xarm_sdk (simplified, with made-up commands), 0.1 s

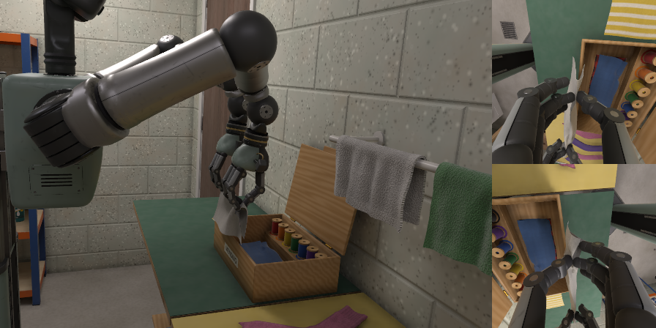R 467 -82 224, -15 6 -99, -99 2 15, 0, tips 0 -10 145, 23 17 146, 0 5 139, -23 16 146. L 480 81 224, -15 -5 -99, 99 -3 -15, 0, tips 0 11 145, 23 -16 147, 0 -5 142, -23 -17 147. Base. Camera 104 -1037 527, 35 91 -20, 94 -35 6
right.set_servo_cartesian([467.1, -81.7, 224.0, 171.2, 3.1, -91.6])
right.set_gripper_position(0)
right.move_thumb(0.0, -10.1, 144.9)
right.move_index(23.0, 16.6, 146.4)
right.move_middle(0.0, 5.3, 138.9)
right.move_ring(-23.0, 16.3, 146.4)
left.set_servo_cartesian([480.0, 81.2, 224.1, -171.5, 2.9, 88.8])
left.set_gripper_position(0)
left.move_thumb(0.0, 11.1, 145.3)
left.move_index(23.0, -16.0, 146.7)
left.move_middle(0.0, -5.2, 141.6)
left.move_ring(-23.0, -16.6, 146.9)
base.move(0.0, 0.0, 0.0)

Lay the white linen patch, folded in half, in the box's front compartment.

right.set_servo_cartesian([447.7, -82.0, 218.4, 171.0, 3.1, -91.6])
right.move_thumb(0.0, -6.5, 142.9)
right.move_index(23.0, 16.7, 146.4)
right.move_middle(0.0, -1.1, 135.7)
right.move_ring(-23.0, 17.0, 146.5)
left.set_servo_cartesian([462.7, 81.6, 217.5, -171.3, 2.9, 88.9])
left.set_gripper_position(3)
left.move_thumb(0.0, 5.9, 142.8)
left.move_index(23.0, -15.9, 146.8)
left.move_middle(0.0, 2.0, 138.4)
left.move_ring(-23.0, -16.1, 147.2)
base.move(-0.1, 0.0, 0.0)
